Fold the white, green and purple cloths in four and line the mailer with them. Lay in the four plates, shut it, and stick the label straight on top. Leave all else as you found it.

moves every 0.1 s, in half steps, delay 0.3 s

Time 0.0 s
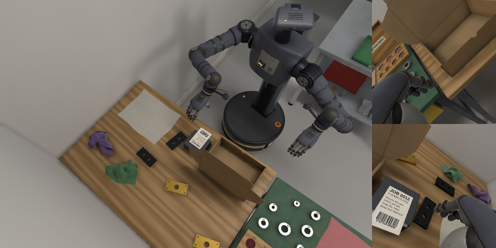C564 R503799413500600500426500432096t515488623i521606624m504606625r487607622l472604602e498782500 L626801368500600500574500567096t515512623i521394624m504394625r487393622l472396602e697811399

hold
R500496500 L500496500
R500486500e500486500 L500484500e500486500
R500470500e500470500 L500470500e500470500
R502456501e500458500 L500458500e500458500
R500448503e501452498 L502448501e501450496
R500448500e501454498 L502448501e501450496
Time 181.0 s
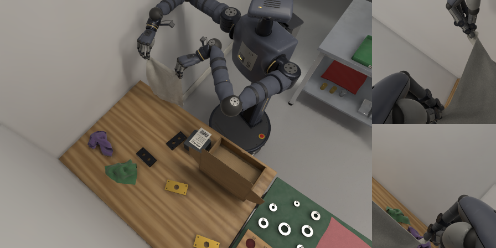C564 R434755474484586451470449420000t511553622i521549625m501551626r488547622l473549610e486743585 L476755445460586467588545512000t516451624i522445627m505457623r487453622l473451609e536736386

hold
R500504500 L501504498e503494497
R500512497 L500512497501498498500e504488495
R497522495503500500500 L498522493504498498500e508490491
R495530490504500498500 L495528488507496498500e506502492
R492532485505502497500 L492530485508494499500
R489528483505502497500 L489528483508494499500
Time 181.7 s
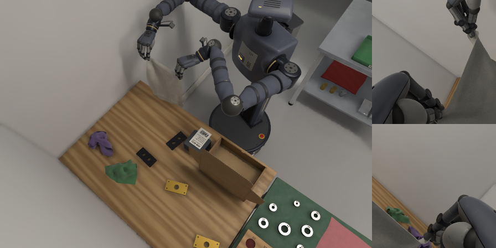C564 R433757474484586452470449419000t511553622i521549625m501551626r488547622l473549610e485744584 L476758445461586468589545513000t516451624i522445627m505457623r487453622l473451609e537734385

R487524478505500497500 L487528478507494498500
R485522477505500497500 L484526476508492499500
R484522473505500497500 L482524475508490499500
R482524472505500497500 L482522472508490499500
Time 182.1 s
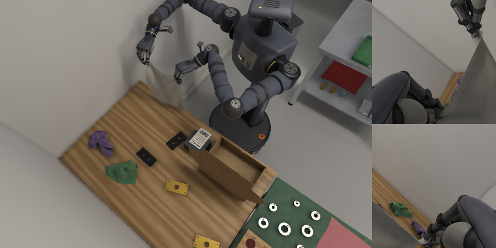C564 R431764470486588455468453418000t511553622i521549625m501551626r488547622l473549610e482745581 L474764441464589471588543520000t516451624i522445627m505457623r487453622l473451609e538738383

R480524470505500497500 L482520469508490499500
R479522469505500497500 L480520468510492501500
R479520469505500497500 L480520468510492501500e509514489
R480518470504500498500 L482520469508490499500e509510489
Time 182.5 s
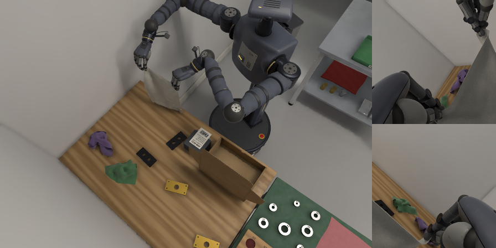C564 R427769465489590459467458416000t511553622i521549625m501551626r488547622l473549610e477746574 L470769435466591475587540529000t516451624i522445627m505457623r487453622l473451609e540743381

R482518469504500498500 L480518470507492498500e508508491
R480520470505500497500 L479518472506494500500
R482522472505502497500 L480522470507492498500
R482522472504502498500 L482522472507492498500
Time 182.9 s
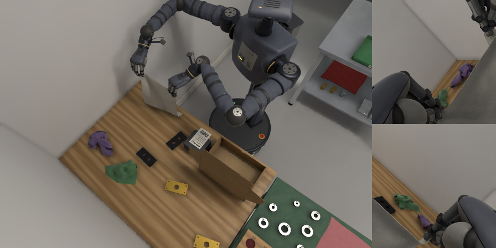C564 R423773458491592462466461414000t511553622i521549625m501551626r488547622l473549610e472746566 L465774429469592479585537537000t516451624i522445627m505457623r487453622l473451609e542745378

R481522473504500498500 L482522472507494498500e507528495
R482524475505500497500 L482524472507496498500
R484524473505500497500 L481526473507496498500
R485526471505500497500 L481524473507494498500
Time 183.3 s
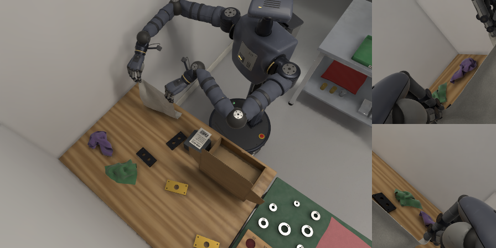C564 R418778452493594466465465413000t511553622i521549625m501551626r488547622l473549610e468748559 L461778423471594482584534543000t516451624i522445627m505457623r487453622l473451609e543750377

R485526471505500497500 L482522472507494498500
R484524473505500497500 L482522475507496498500
R484522473504500498500 L484522473507496498500
R482522472504500498500 L485522474506496500500
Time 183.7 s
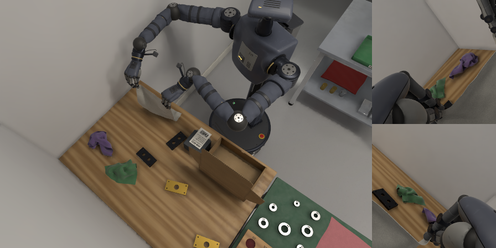C564 R415784446496595469464470412000t511553622i521549625m501551626r488547622l473549610e465749550 L457784417474595486583530548000t516451624i522445627m505457623r487453622l473451609e545754376

R481524473505500497500 L485524474504496498500
R482524475504500498500 L482524475504498498500
R482522475504500498500e495502459 L481524476504498498500
R484522473e497500461 L482524475504498498500
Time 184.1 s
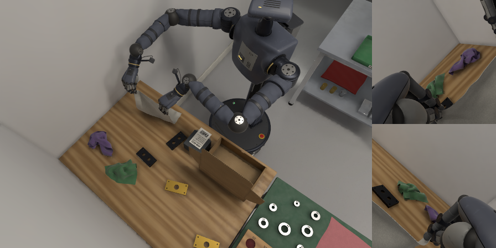C564 R411789441499596473464474410000t511553622i521549625m501551626r488547622l473549610e463751541 L453789412476596489582526551000t516451624i522445627m505457623r487453622l473451609e546757376

R484522473503502500500e496506458 L482524475
R484524473503502500500e499512457 L482524472503500500500
R482522475503500500500e499512452 L484524473503500500500
R482520475e500510453 L484524473
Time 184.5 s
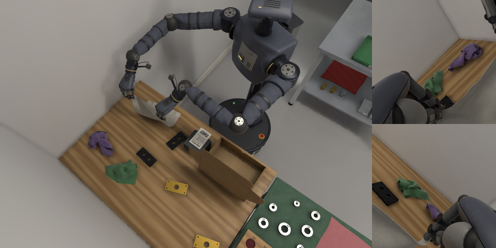C564 R407794435500597475463477410000t511553622i521549625m501551626r488547622l473549610e462752532 L449794406477597491581524553000t516451624i522445627m505457623r487453622l473451609e546759376

R484522473501500498500e503508450 L484526473501500498500
R484522473 L482526475
R481522473 L484522476
R482522475503500500500 L487520476
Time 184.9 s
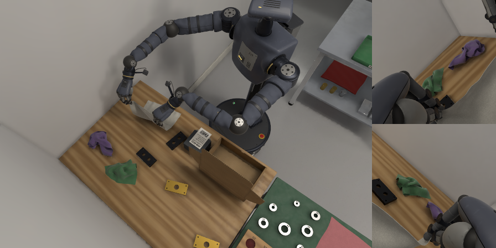C564 R403799429501597477463479410000t511553622i521549625m501551626r488547622l473549610e463755522 L445800401478597493582522553000t516451624i522445627m505457623r487453622l473451609e546761376

R490516481 L490514481501500498500
R495508488 L492508488
R497504497 L497502495
hold
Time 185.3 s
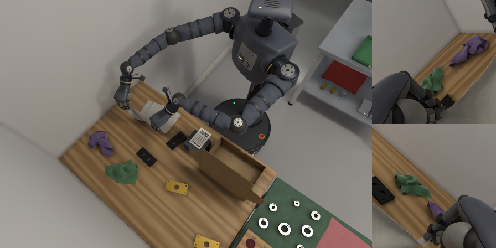C564 R400804424502598478463480409000t511553622i521549625m501551626r488547622l473549610e464757510 L442804396479598494582521553000t516451624i522445627m505457623r487453622l473451609e546763377

hold
hold
hold
hold
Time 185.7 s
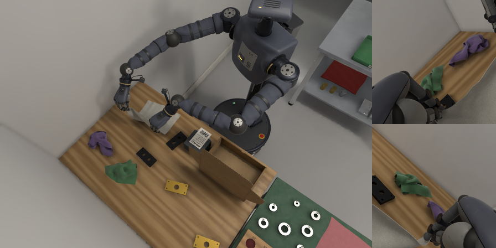C564 R400804424502598478463480409000t511553622i521549625m501551626r488547622l473549610e465757509 L442805395479598494582521553000t516451624i522445627m505457623r487453622l473451609e546763377

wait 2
R500502503499500502500 L503502503499500502500e503496497
R505506507496500502500 L506506508497500503500e503498497
R511512515495500503500 L511512515495498503500
R515518523493500505500 L515518523493500505500
R515522526490500505500 L518520525492500506500
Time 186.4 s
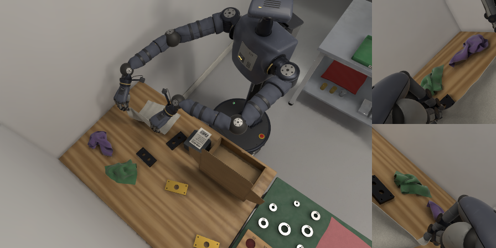C564 R400805424501597477463479410000t511553622i521549625m501551626r488547622l473549610e464758511 L442805396478597493582522553000t516451624i522445627m505457623r487453622l473451609e546763376

R518524525490500505500 L519522524492500506500
R519522524490500505500 L516520524492500506500
R516522524490500505500 L516522524492500504500
R516524524493500505500 L516522524493500505500
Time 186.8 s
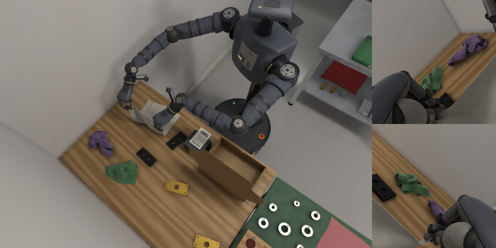C564 R403809429497596471464472411000t511553622i521549625m501551626r488547622l473549610e464762523 L445809400474596487581529552000t516451624i522445627m505457623r487453622l473451609e547766376

R516524524493500505500 L518524525493500505500
R518524525493500505500 L518524525493500505500
R518524525495500503500 L515522526493500505500e497514510
R518522525495500503500 L515520526495500503500e495510509
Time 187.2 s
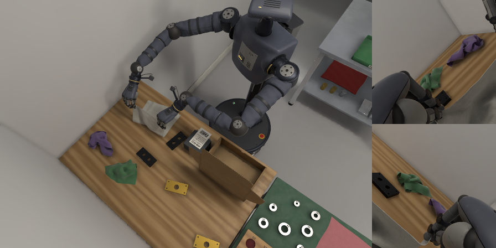C564 R406814434493594466465466413000t511553622i521549625m501551626r488547622l473549610e465767533 L449814405470594482579534550000t516451624i522445627m505457623r487453622l473451609e548770378

R516520527493500502500 L516520524495500503500e498512509
R516522527493500502500 L518522525495500503500
R516522524495500503500 L519522527495500503500
R518522523496500505500 L519522524495500503500
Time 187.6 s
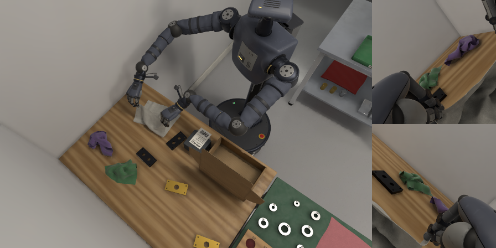C564 R410819440490592462466461415000t511553622i521549625m501551626r488547622l473549610e467770542 L452819410468592478578539548000t516451624i522445627m505457623r487453622l473451609e548773379

R515518523495500503500 L516520521495500503500
R510514516 L513516516
R507510511 L507508511
R503504505
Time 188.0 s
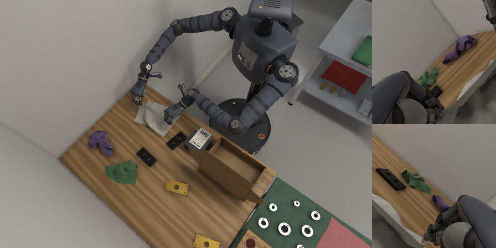C564 R413824444488590458467456416000t511553622i521549625m501551626r488547622l473549610e470774548 L456823416465590474577543547000t516451624i522445627m505457623r487453622l473451609e548777382

L502502501
hold
L500500500499500502500
hold
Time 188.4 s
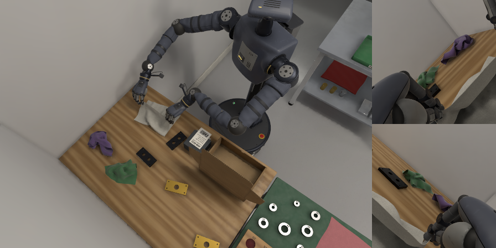C564 R414825446488590458467456416000t511553622i521549625m501551626r488547622l473549610e471775550 L457825417465590474577543547000t516451624i522445627m505457623r487453622l473451609e548778382

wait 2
R503500503499500502500 L503502503
R505504507497500503500 L505504507499500502500
R508508515495500503500 L507506514495500503500
R512510520493500505500 L510508519493500505500
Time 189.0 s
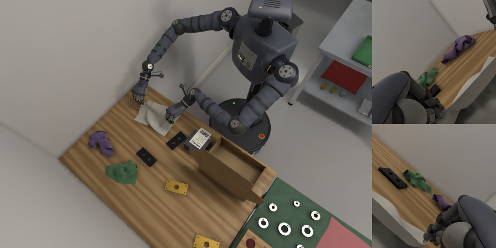C564 R414825446488590458467456416000t511553622i521549625m501551626r488547622l473549610e471775550 L457825417464590474577544546000t516451624i522445627m505457623r487453622l473451609e548779383

R515512526493500505500 L513512524493500505500e493508515
R515512526493500505500 L515512526493500505500e491508516
R515512526492500506500 L515510526490500505500
R516512524492500506500 L513512524490500505500
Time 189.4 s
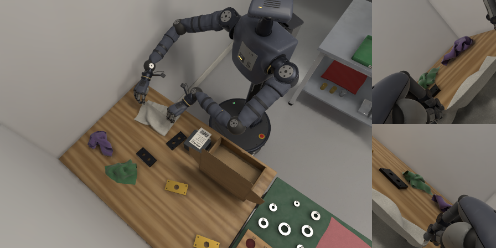C564 R416827449485588454469452418000t511553622i521549625m501551626r488547622l473549610e475779555 L459826420462588471576548545000t516451624i522445627m505457623r487453622l473451609e547781385

R516512524492500504500 L513514524493500505500
R515512526492500504500 L513514524493500505500
R513514524492498506500e530528520 L513512524492500506500
R515514523492498506500e530528517 L515512526492500506500
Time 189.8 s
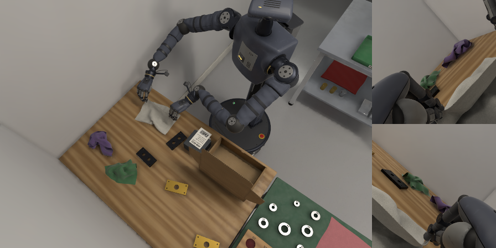C564 R420829454481584449471446421000t511553622i521549625m501551626r488547622l473549610e481785560 L462829425459584465574553542000t516451624i522445627m505457623r487453622l473451609e546783389

R515512523493500505500e531530516 L515514526492500504500
R513512522493500505500e532530514 L513512522492498504500
R509508518495500503500 L510508516
R507506511496500502500 L507506511497500503500
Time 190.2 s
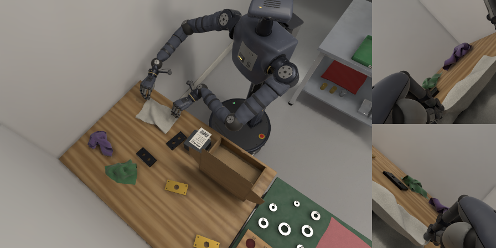C564 R423832460479580444473440424000t511553622i521549625m501551626r488547622l473549610e488791564 L465831431455580461572558538000t516451624i522445627m505458623r487453622l473451609e545787393

L503502505
R503502500
L500500500
hold
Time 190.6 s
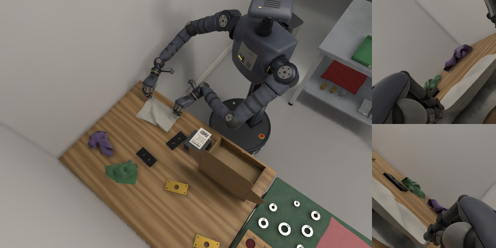C564 R424833463477578442475437427000t511553622i521549625m501551626r488547622l473549610e492795566 L466833434454578458570561537000t516451624i522445627m505458623r487453622l473451609e545789396

hold
hold
hold
R500502503499500502500 L500504503499500502500
R499506507497500503500 L500508506496500502500
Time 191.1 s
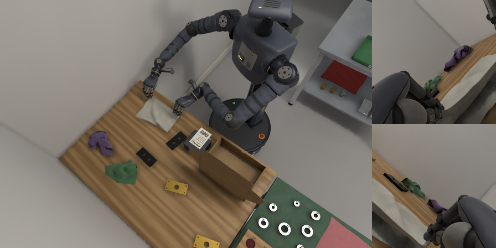C564 R424833463477578442475437426000t511553622i521549625m501551626r488547622l473549610e492794566 L466833434454578458570561537000t516451624i522445627m505458623r487453622l473451609e545789396

R499514510493498505500 L501516511492498504500e492506522
R500520513489496507500 L501522514489496507500
R501524514489496507500 L501524517488496508500
R500524516489498507500 L500522518489498507500e503526537
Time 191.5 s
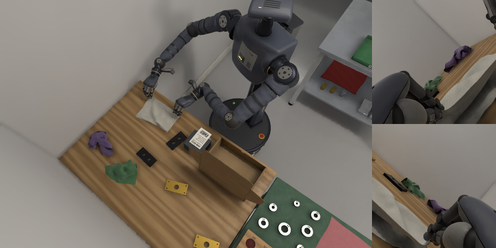C564 R424835464475576440477435428000t511553622i521549625m501551626r488547622l473549610e494798565 L466835435453576455569563535000t516451624i522445627m505458623r487453622l473451609e544790398

R500518513490498505500 L500516513492498506500e508526528
R502512507495498503500 L500510506495498503500e509520518
R500504503 L500504503
hold
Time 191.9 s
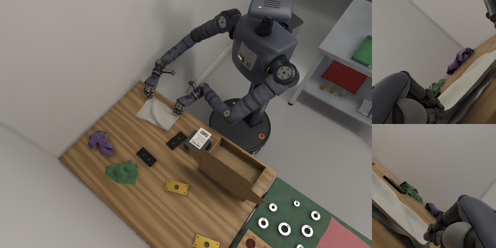C564 R424839467474570433481428433000t511553622i521549625m501551626r488547622l473549610e500805561 L466839438450570448565569532000t516451624i522445627m505458623r487453622l473451609e545794405

hold
hold
R502498501t507522489 L502498501t502475487
R503496503t506512494i499491496m503494496r500505500l499504500 Lt501485493i498516494m499497500r500495500l499495501e509510502
R503496505t504491501i500506500m503506499r499513501l497512501 L503496503t499505499i499501498m499485502r499485501l499489501
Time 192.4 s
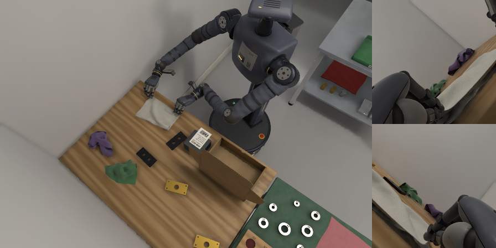C564 R424840467473569433482428433000t511553622i521549625m501551626r488547622l473549610e501806561 L466840438450569448564570531000t516451624i522445627m505458623r487453622l473451609e545796406

Rt504479502i500515501m502512499r500516500l500516500 L503496503t499519500i499494498m499479502r500484500l499483500e512514502
R502496504t504478502i501519501m501511499l500512500 L502496504t499521501i498490498l500488500e512514502
R503496503t505468504i501519501m500509500r501508499l501506499 L503498503t498523501i498488499m500483502r501493499l501494499e512512502
Rt503482501i499509500m501504500l501505499 Lt499509500i499493500m500493501l501496499e506506500
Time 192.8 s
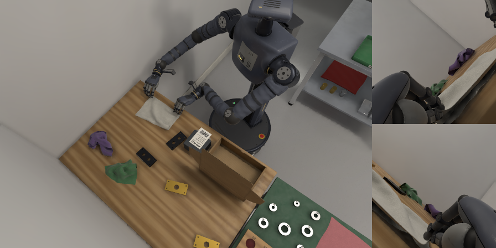C564 R425839468473569433482428433000t512552620i521551624m503557625r487559622l471560610e501805562 L467839439450569448564570531000t516456623i522443626m504447624r487440622l471440610e547798406

Rt500494500i499501500r500503500 Lt500502500i499498500m500498500
R500500500t499502500i499498500 Lt500498500i500501500
hold
Rt499503500
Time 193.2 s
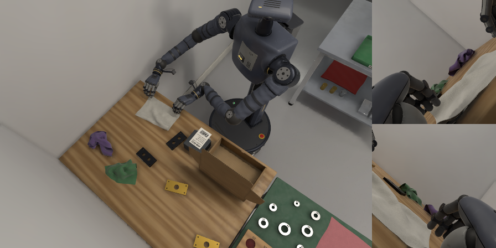C564 R425839468473569433482428433029t516523624i521569625m504566625r488566621l473568609e501805562 L467839439450569448564570531027t515475624i521433625m504432625r488433621l472432609e548799407

hold
R503498503 L503498503
R508494506 L506496508e506508505
R513490516 L513490516e514516509
R519484524 L518482523e517522511
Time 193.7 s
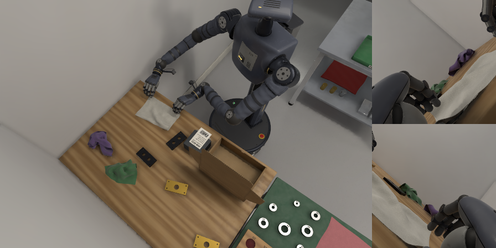C564 R425839469473569433482428433024t515527624i521567625m504566625r488567621l473569609e501805563 L467839439450569448564570531025t515473624i521434625m504433625r488433621l472431609e548799407

R518476523501500498500 L517476520e516518506
R511474515505500497500 L511474509504504498500e514510493
R506474505512500495500 L506476500507508495500e512502479
R504474501519502490500 L504476495509510492500
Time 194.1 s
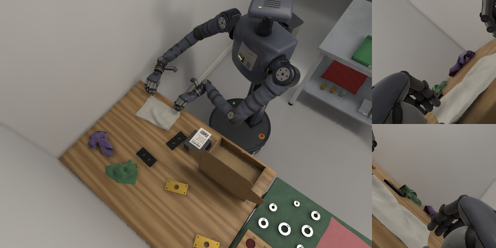C564 R428835473473569433482428433024t515528624i521567625m504566625r488567621l473569609e504803569 L470835443450569448564570531025t515473624i521434625m504433625r488433621l472431609e551803408

R504472498524502487500 L502474494512514489500
R504470498529502485500 L504474493514516486500
R504470498531502485500 L505474491516518484500
R503472500531504482500e445398503 L506474490516520484500
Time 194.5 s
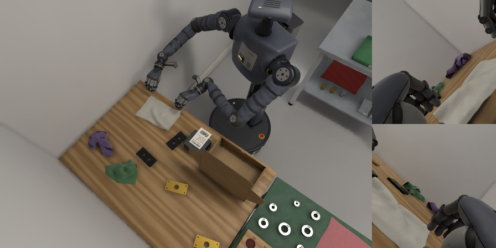C564 R430830474478579443476439424024t515528624i521567625m504566625r488567621l473569609e496789576 L471830443451575456571564531025t515473624i521434625m504433625r488433621l472431609e554802402

R502472501528504482500e461428493 L506474490516520484500
R501472498527504484500e473458488 L508470491516518484500
R501470496526506485500 L508470491516518484500
R502470494522510487500 L506470490516518484500
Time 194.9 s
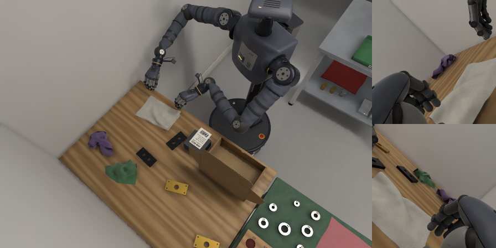C564 R431824474488592462469460414024t515528624i521567625m504566625r488567621l473569609e484768577 L472825442455585472582551526025t515473624i521434625m504433625r488433621l472431609e556798392

R504468493516512487500 L506470484516516484500
R506468490513516488500 L508466478514516486500e512464455
R506466487512520489500 L509466474513518485500
R509464484511524491500 L508464472514518483500
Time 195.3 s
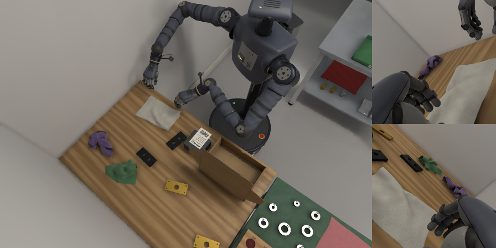C564 R431818474496597478460478411024t515528624i521567625m504566625r488567621l473569609e480764575 L474819440463592488590539520025t515473624i521434625m504433625r488433621l472431609e559793383

R510464482511526491500 L507464470514518483500
R510464479509528492500 L507464464513518482500
R508470481508524494500 L506468468510514485500
R505478488504518495500 L505476478509510489500
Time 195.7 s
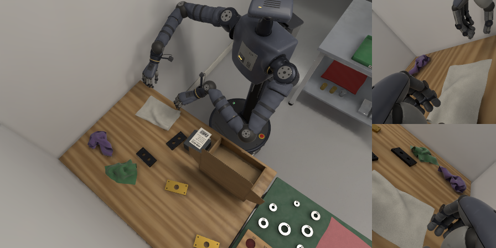C564 R433811471500599486444489418024t515528624i521567625m504566625r488567621l473569609e477762571 L476811435474597501596526511025t515473624i521434625m504433625r488433621l472431609e562784373

R502488494503510497500 L503488490505506494500
R501494498 L501496496
hold
L500500500
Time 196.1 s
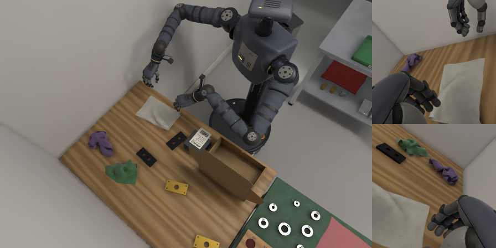C564 R434806468502599490433494426024t515528624i521567625m504566625r488567621l473569609e475762568 L478806430483598509598517504025t515473624i521434625m504433625r488433621l472431609e565779368

hold
L501500498
R501500496 L503500497 B500500499
B500500497
R501500496 L501500498500498500500 B500500495
R501500496500498500500 L503500497 B500500493
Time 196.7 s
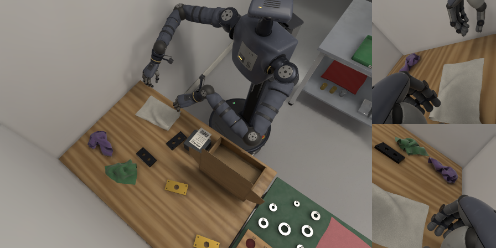C564 R434806468502599490432494426024t515528624i521567625m504566625r488567621l473569609e475762567 L478806430483598509598517504025t515473624i521434625m504433625r488433621l472431609e565778368

R502500491 L502500494 B500500491
R503500487500498500500 L505500491500498500500 B500500489
R503500484500496500500 L508500488500496500500 B500500488
R502500479500496500500 L509500484500496500500 B500500487
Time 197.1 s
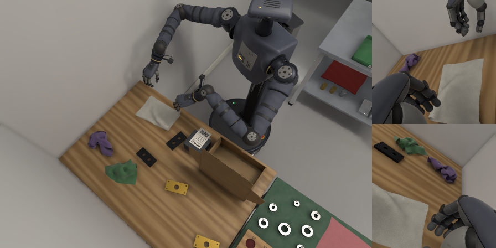C564 R434806469502600490432494427024t515528624i521567625m504566625r488567621l473569609e476763568 L477806431483598509598517503025t515473624i521434625m504433625r488433621l472431609e563779368

R503500474500496500500 L510500482500496500500 B500500486
R505500473500494500500 L511500481500494500500 B500500484
R505498470500494500500 L512498479500494500500 B500500482
R504498467500494500500 L512498476500494500500 B500500481
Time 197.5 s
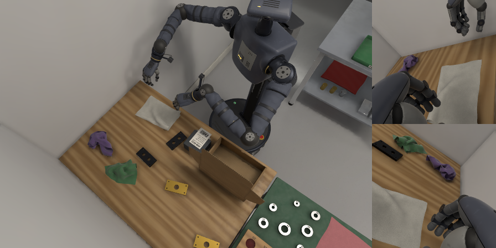C564 R434806471502599490431495428024t515528624i521567625m504566625r488567621l473569609e477764569 L476806432483598509599517502025t515473624i521434625m504433625r488433621l472431609e561779367

R505500463499494502500 L515500473500494500500e521492484 B500500481
R505500460499492502500 L516500472500492500500 B500500480
R506500458500492500500 L516500469500492500500 B500500479
R508500457500492500500 L516500469500492500500 B500500477
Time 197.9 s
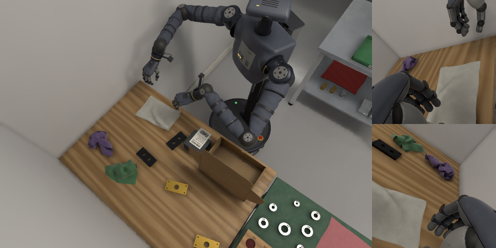C564 R434806473502600490430495428024t515528624i521567625m504566625r488567621l473569609e479766570 L476806433483598510599517501025t515473624i521434625m504433625r488433621l472431609e558778366

R506500455500492500500 L517500467500492500500 B500500477
R505500454500492500500e483498465 L518500466500492500500 B500500476
R507500451500492500500 L518500466500492500500 B500500476
R507498448500490500500 L520500464500490500500 B500500476
